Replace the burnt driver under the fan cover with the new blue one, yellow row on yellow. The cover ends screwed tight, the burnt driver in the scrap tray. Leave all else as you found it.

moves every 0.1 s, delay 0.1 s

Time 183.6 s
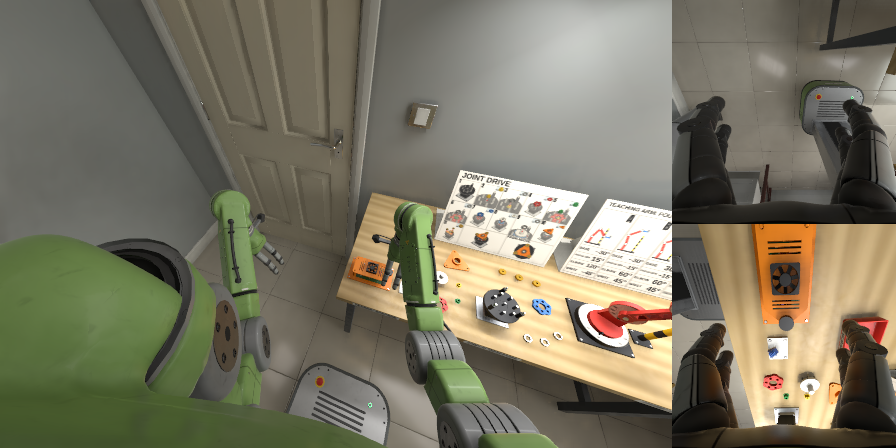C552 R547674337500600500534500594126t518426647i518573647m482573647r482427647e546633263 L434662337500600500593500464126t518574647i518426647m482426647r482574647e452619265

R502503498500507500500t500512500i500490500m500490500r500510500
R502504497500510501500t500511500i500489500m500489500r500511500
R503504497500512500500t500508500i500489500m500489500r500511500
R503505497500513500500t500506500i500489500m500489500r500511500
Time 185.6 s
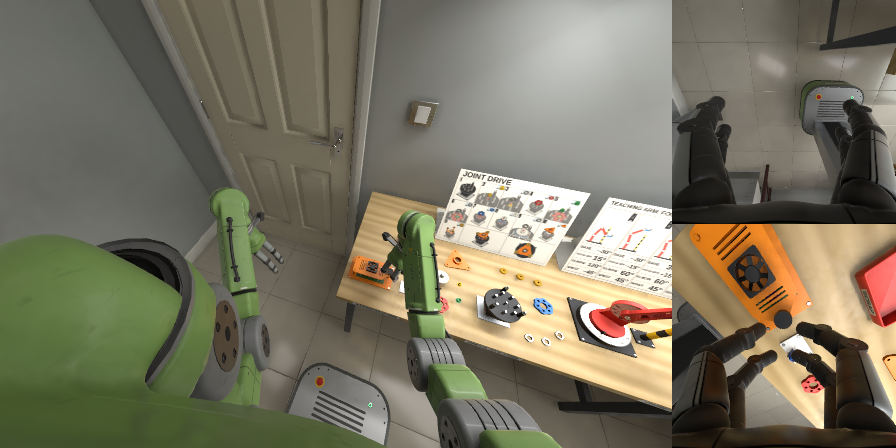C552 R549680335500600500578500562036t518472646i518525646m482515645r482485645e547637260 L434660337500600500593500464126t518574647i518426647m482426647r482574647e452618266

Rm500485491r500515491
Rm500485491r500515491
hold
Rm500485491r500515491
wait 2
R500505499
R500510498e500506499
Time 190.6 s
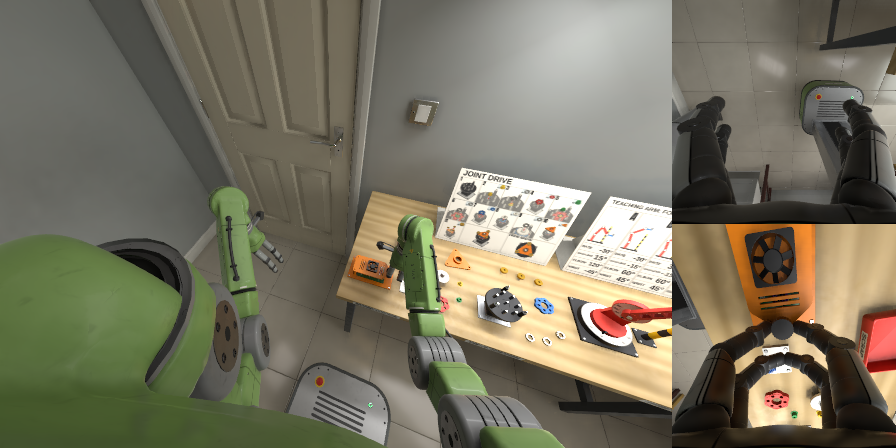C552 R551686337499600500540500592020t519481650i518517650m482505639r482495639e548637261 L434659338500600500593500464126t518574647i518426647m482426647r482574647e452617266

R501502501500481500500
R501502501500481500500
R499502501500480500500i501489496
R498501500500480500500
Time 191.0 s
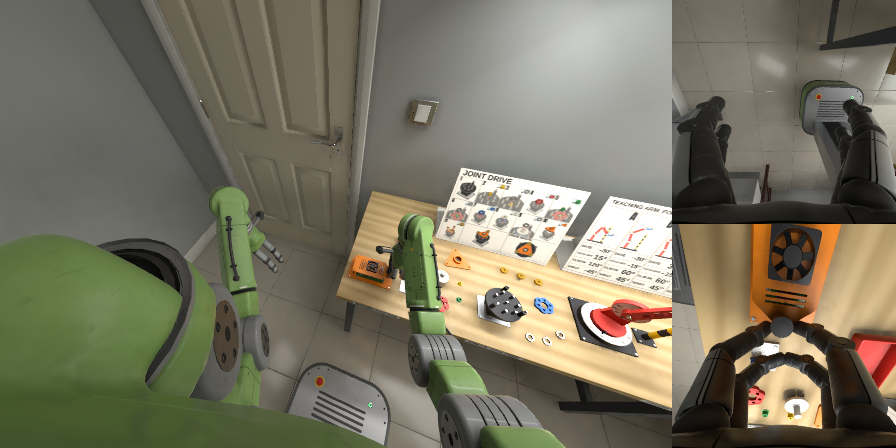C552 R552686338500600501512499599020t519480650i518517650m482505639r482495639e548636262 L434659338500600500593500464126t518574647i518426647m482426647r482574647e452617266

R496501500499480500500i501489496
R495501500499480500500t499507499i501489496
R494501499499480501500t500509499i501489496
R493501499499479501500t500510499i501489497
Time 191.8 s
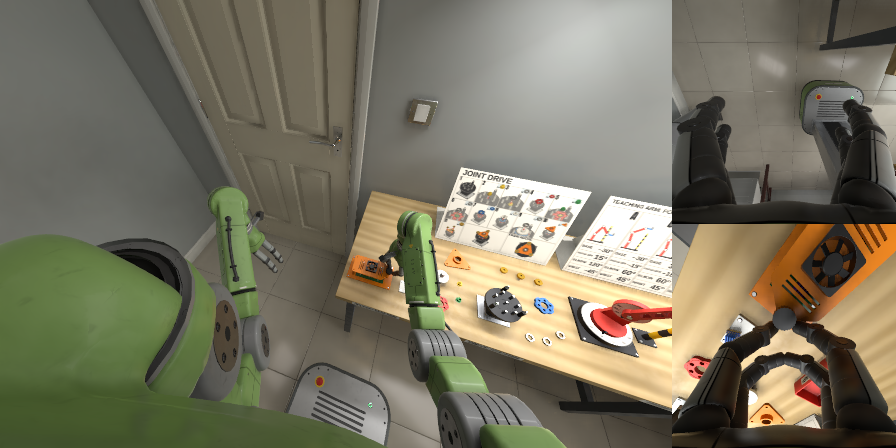C552 R552686341502600501457499590012t518488650i518517650m482505639r482495639e547635264 L433659337500600500593500464126t518574647i518426647m482426647r482574647e451617265

R488500496498479502500
R489501496499480501500
R490501495499481501500
R492501493498488502500
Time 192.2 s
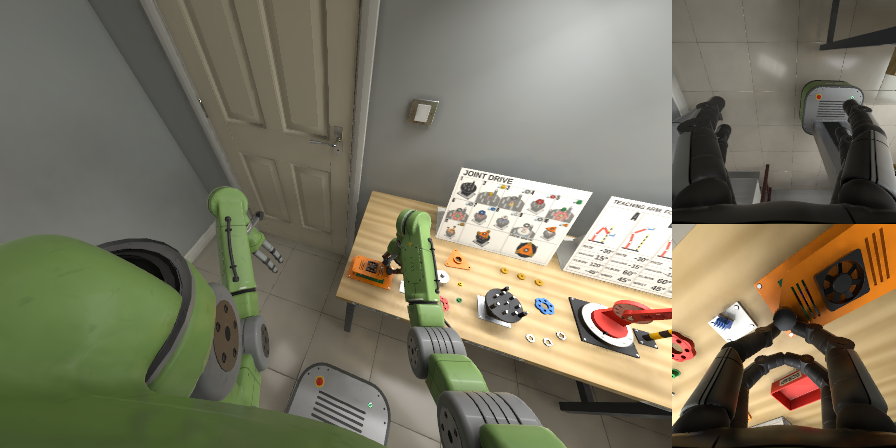C552 R551686342501600502433500574009t516490650i518515649m482505639r482495639e547634264 L433659337500600500593500464126t518574647i518426647m482426647r482574647e451617264

R493501492498495502500
hold
hold
Rt501503499i500495499m500492496r500508496
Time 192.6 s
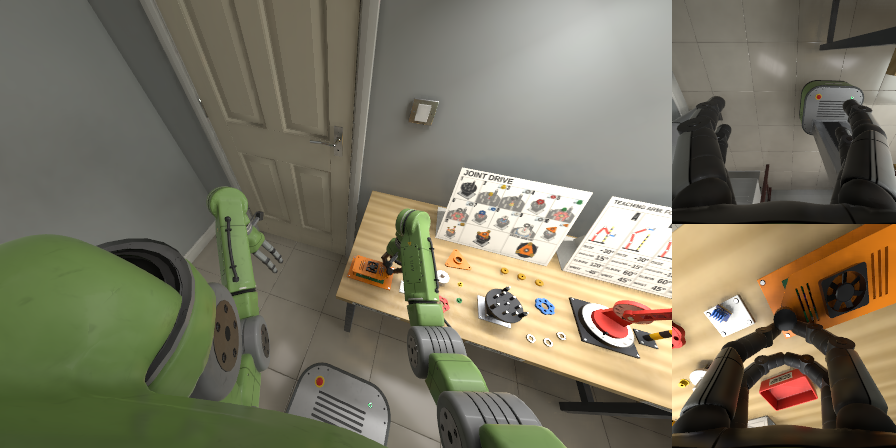C552 R551686342501600501426500567009t516490650i518516649m482505639r482495639e547633264 L433659337500600500593500464126t518574647i518426647m482426647r482574647e451617264

Rt500499500i500499500m500499500r500501500
Ri500501500m500501500r500499500
Rt501498500i500501500m500501500r500499500
Rt502499499i500500499m500502499r500498499
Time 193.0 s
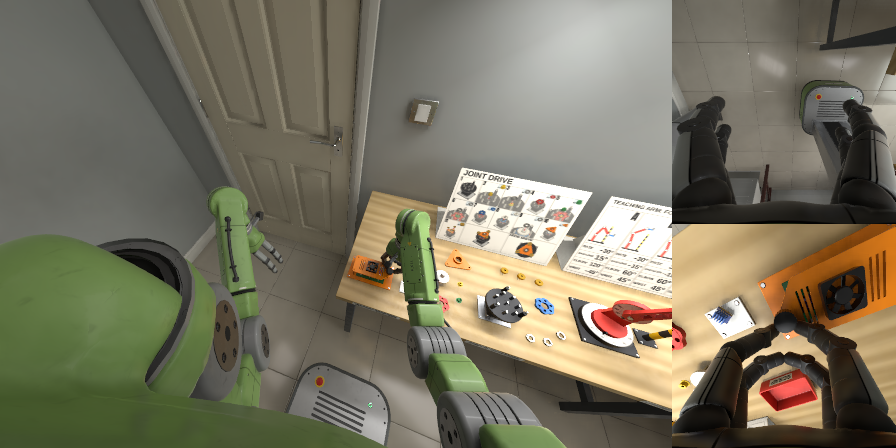C552 R550685342500600501426500567016t515487651i518519650m482507640r482493640e547634264 L433659337500600500593500464126t518574647i518426647m482426647r482574647e451617265

R497502496t502500499i500500499m500502500r500498500
Rt502493497i500502497m500512503r500488503
Rt502487495i500506496m500521505r500479505
Rt502483494i500511496m500525505r500475505
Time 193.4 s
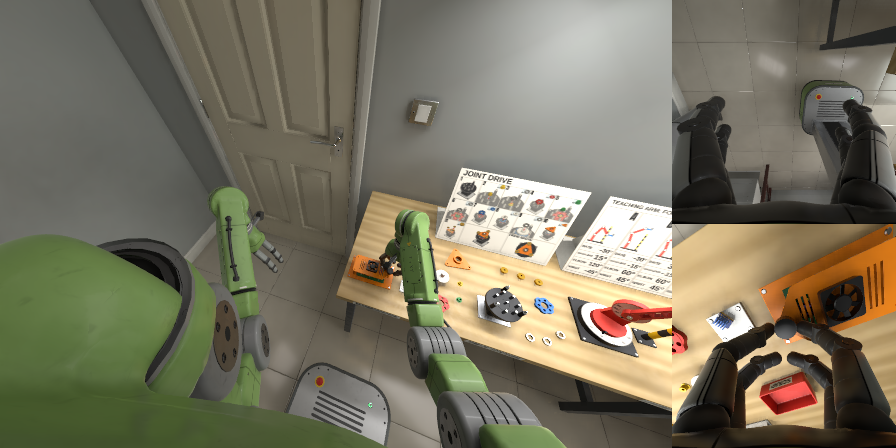C552 R550686342500600500425500567025t517481649i518522648m482514642r482486642e548634265 L434659337500600500593500464126t518574647i518426647m482426647r482574647e452617266

Rt501491498i500509498
Rt501498501i500503501m500508502r500492502
Rt500502502i500499501
Rt500502501m500498501r500502501
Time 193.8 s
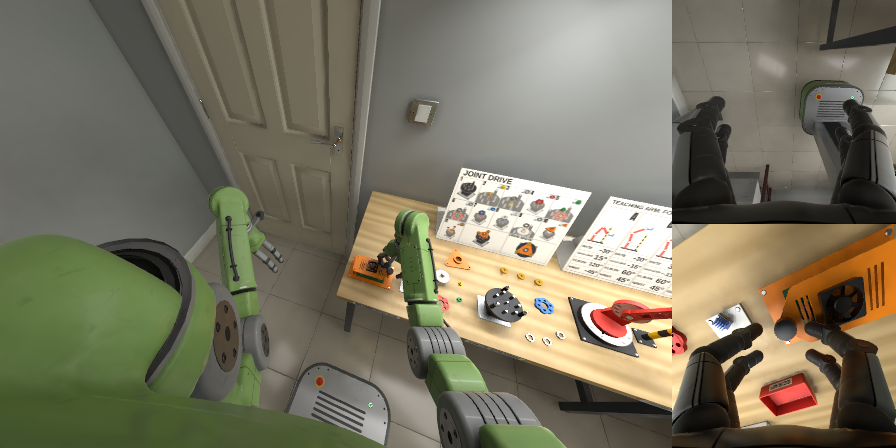C552 R550686342500600500425500567045t519470646i518531646m482534646r482466646e548634265 L434659337500600500593500464126t518574647i518426647m482426647r482574647e452617266

Rm500497500r500503500
Rt500501500m500496500r500504500
Rm500496500r500504500
hold
Rm500498500r500502500
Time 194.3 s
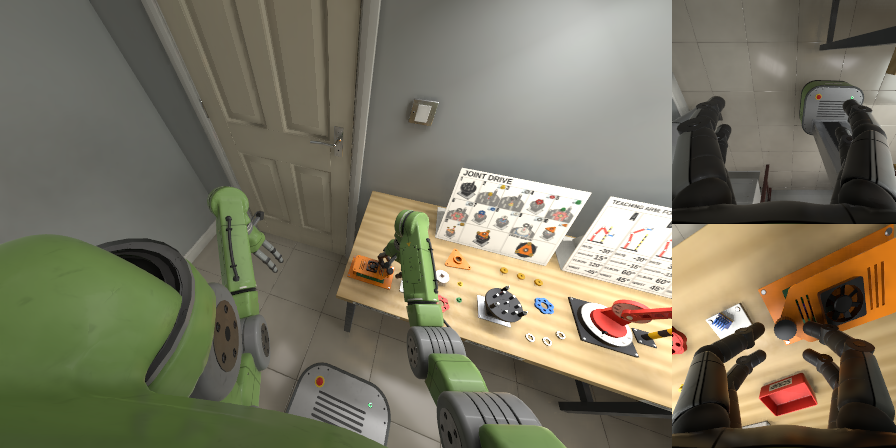C552 R550686342500600500425500567042t518471647i518529646m482530647r482470647e548634265 L434659337500600500593500464126t518574647i518426647m482426647r482574647e452617266

hold
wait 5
R499500497500508500500
R498500496500515500500
R497499495500518500500
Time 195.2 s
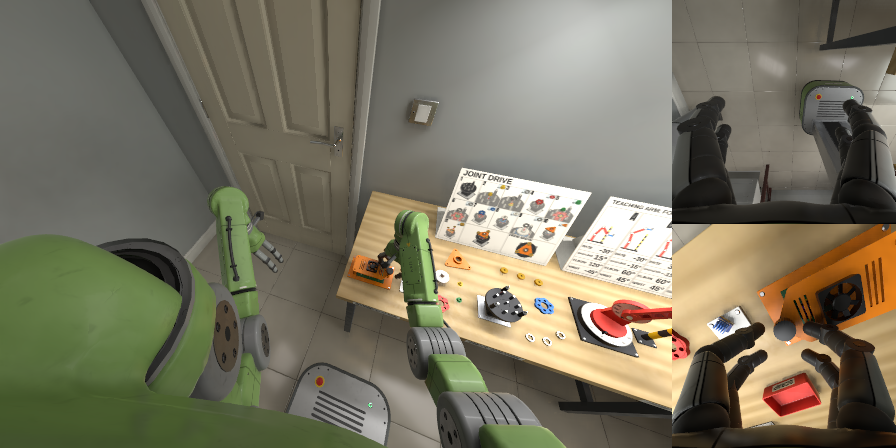C552 R549686341500600500431500572042t518472647i518529646m482529647r482471647e548634265 L434659337500600500593500464126t518574647i518426647m482426647r482574647e452617266

R496499495500518500500
R496499495500518500500
R496499494500518500500
R497500494500518500500
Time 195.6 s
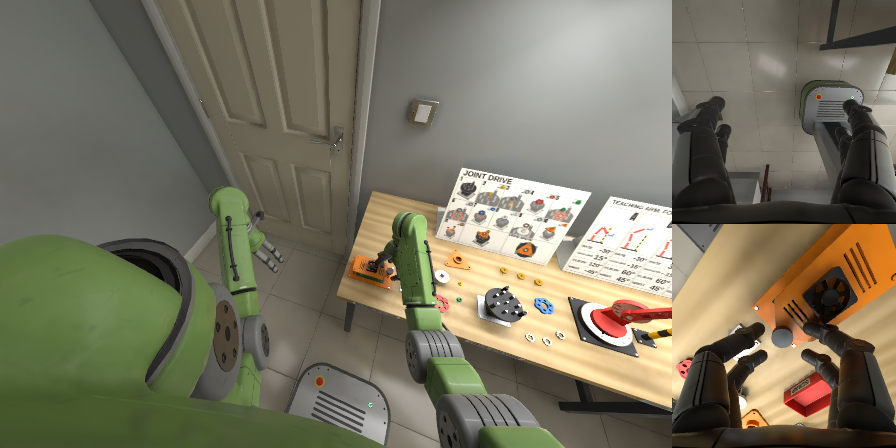C552 R548686340500600500453500588042t518472647i518529646m482529647r482471647e547635264 L434659337500600500593500464126t518574647i518426647m482426647r482574647e452617266

R497500495500517500500
R498499497500518500500
R500499498500518500500
R501499499500518500500
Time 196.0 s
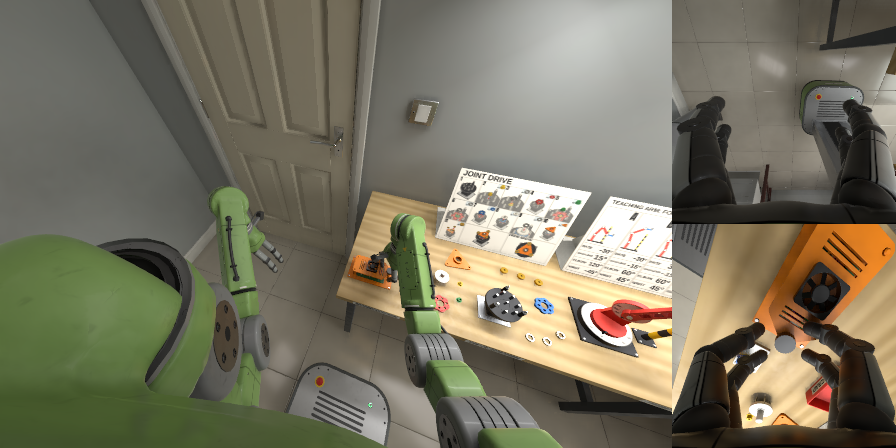C552 R546686338500600500478500598042t518472647i518529646m482529647r482471647e546636262 L434659338500600500593500464126t518574647i518426647m482426647r482574647e452617266

R501500499500518500500
R500499500501519500500
R500499500501519500500
R500500499500518500500
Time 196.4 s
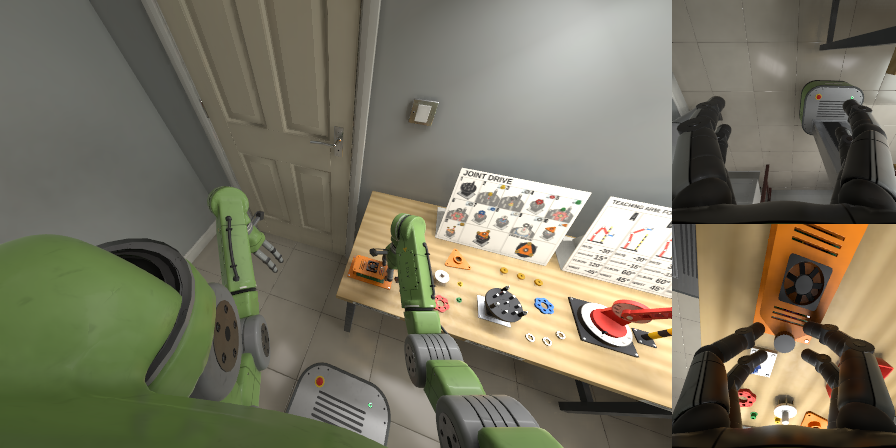C552 R547686338500600500506500600042t518472647i518529646m482529647r482471647e546636262 L434659337500600500593500464126t518574647i518426647m482426647r482574647e452617266

R500500499500518500500
R500500499500518500500
R500499498500518500500
R500499498500518500500
